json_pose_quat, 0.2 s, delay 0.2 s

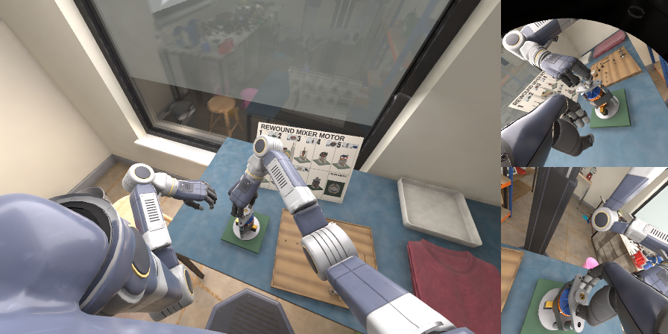R 380 145 167, -1 0 -100, -92 39 1, 24, tips 15 27 124, 24 65 125, 7 65 125, -10 43 56, -22 42 51. L 350 286 154, 10 -18 -98, -46 87 -21, 19, tips 15 -30 125, 21 -64 125, 4 -65 126, -12 -65 122, -28 -67 109. Base. Camera 105 28 765, 60 22 -77, 34 -94 0
{"right": {"position": [0.380, 0.145, 0.167], "rotation": [0.006, 0.550, -0.835, -0.002], "gripper": 0.024, "thumb": [0.015, 0.027, 0.124], "index": [0.024, 0.065, 0.125], "middle": [0.007, 0.065, 0.125], "ring": [-0.010, 0.043, 0.056], "little": [-0.022, 0.042, 0.051]}, "left": {"position": [0.350, 0.286, 0.154], "rotation": [0.027, -0.239, 0.965, -0.100], "gripper": 0.019, "thumb": [0.015, -0.030, 0.125], "index": [0.021, -0.064, 0.125], "middle": [0.004, -0.065, 0.126], "ring": [-0.012, -0.065, 0.122], "little": [-0.028, -0.067, 0.109]}, "base": [0.000, 0.000, 0.000]}

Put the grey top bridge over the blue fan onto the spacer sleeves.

{"right": {"position": [0.379, 0.145, 0.158], "gripper": 0.009, "thumb": [0.017, 0.047, 0.118], "index": [0.021, 0.053, 0.121], "middle": [0.006, 0.056, 0.122], "ring": [-0.010, 0.042, 0.056], "little": [-0.021, 0.041, 0.052]}, "left": {"rotation": [0.027, -0.239, 0.965, -0.099], "middle": [0.004, -0.064, 0.126], "ring": [-0.012, -0.066, 0.122], "little": [-0.027, -0.067, 0.109]}}
